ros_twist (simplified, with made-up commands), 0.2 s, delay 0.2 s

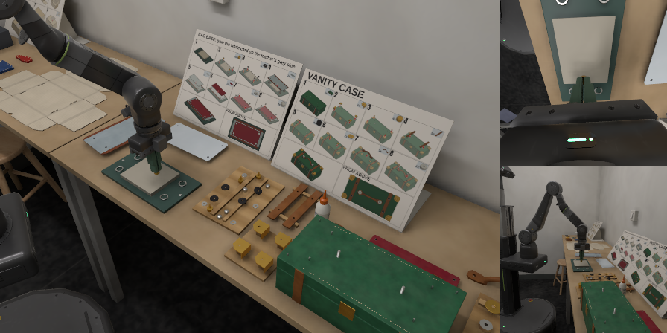R 523 -19 70, 0 0 -100, 90 44 0, 3. Base. Camera 312 -955 834, 37 68 -64, 88 -48 0

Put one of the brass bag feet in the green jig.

twist: {linear: {x: -0.137, y: 0.190, z: -0.010}, angular: {x: 0.00, y: 0.00, z: 0.00}}
gripper: {position: 0.000}
cmd_vel: {linear: {x: 0.000, y: 0.000}, angular: {z: 0.00}}
